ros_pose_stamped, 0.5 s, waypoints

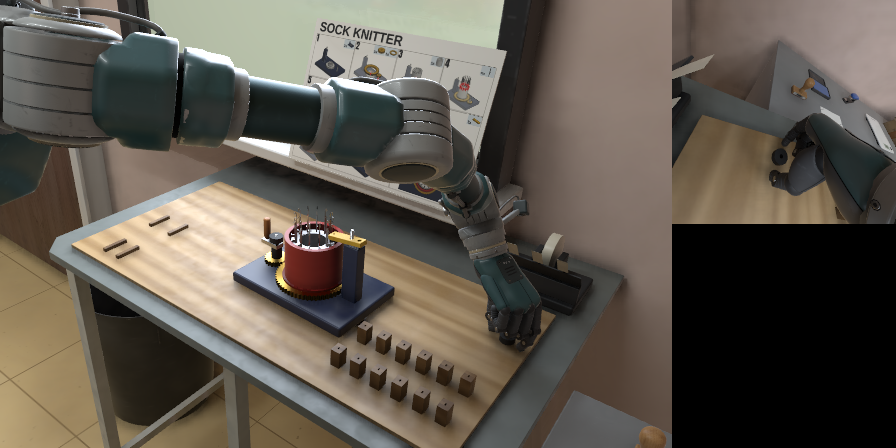R 518 -533 26, 0 1 -100, -47 -88 0, 26, tips 15 18 124, 15 75 125, 6 43 74, -10 40 66, -21 39 60. Base. Camera -298 -619 636, 79 39 -48, 46 -89 4
pose: {position: {x: 0.5178, y: -0.5329, z: 0.0263}, orientation: {x: -0.970, y: 0.245, z: 0.002, w: 0.002}}
gripper: {position: 0.0256}
thumb: {thumb_x: 0.0145, thumb_y: 0.0185, thumb_z: 0.1243}
index: {index_x: 0.0152, index_y: 0.0750, index_z: 0.1249}
middle: {middle_x: 0.0061, middle_y: 0.0432, middle_z: 0.0739}
ring: {ring_x: -0.0097, ring_y: 0.0400, ring_z: 0.0660}
little: {little_x: -0.0211, little_y: 0.0393, little_z: 0.0598}
base: {forward: 0.0000, left: 0.0000, turn_left: 0.000}

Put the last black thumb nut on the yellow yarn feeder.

pose: {position: {x: 0.5176, y: -0.5323, z: 0.0259}, orientation: {x: -0.970, y: 0.245, z: 0.002, w: 0.002}}
gripper: {position: 0.0177}
thumb: {thumb_x: 0.0155, thumb_y: 0.0245, thumb_z: 0.1243}
index: {index_x: 0.0152, index_y: 0.0710, index_z: 0.1249}
middle: {middle_x: 0.0058, middle_y: 0.0440, middle_z: 0.0734}
ring: {ring_x: -0.0098, ring_y: 0.0402, ring_z: 0.0660}
little: {little_x: -0.0215, little_y: 0.0391, little_z: 0.0592}
